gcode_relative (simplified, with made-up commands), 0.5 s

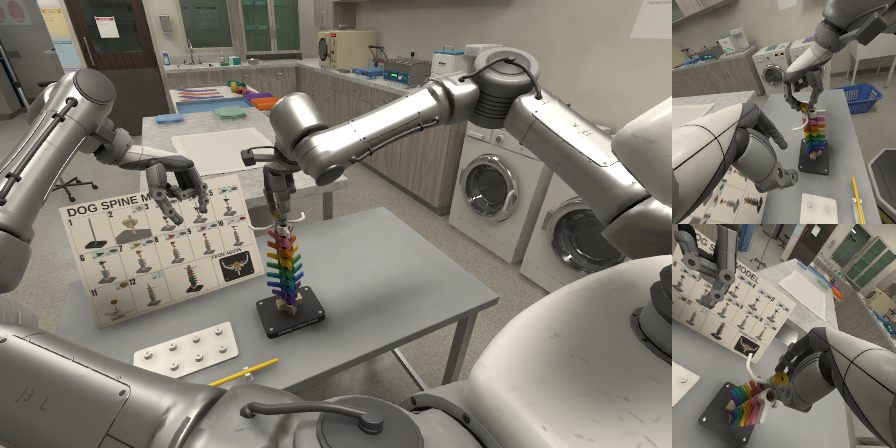R 636 123 1050, -1 1 -100, 100 -2 -1, 15, tips 16 36 133, 26 69 134, 5 66 134, -11 46 60. L 647 295 1086, -30 -17 -94, -50 87 0, 21, tips 14 -24 134, 17 -76 136, 7 -47 80, -11 -43 71. Base. Camera 21 287 1394, 77 -37 -51, -43 -90 0

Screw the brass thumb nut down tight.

T1 G91 G1 X0.8 Y0.2 Z-0.2 A-0.4 B-0.2 C-27.3 S17.2
T1 M100 (thumb) -3.0 -32.0 13.6
T1 M100 (index) 2.1 14.3 4.2
T1 M100 (middle) -0.2 14.3 6.7
T2 G91 G1 X0.5 Y0.9 Z-0.6 A0.0 B0.0 C0.0 S21.1
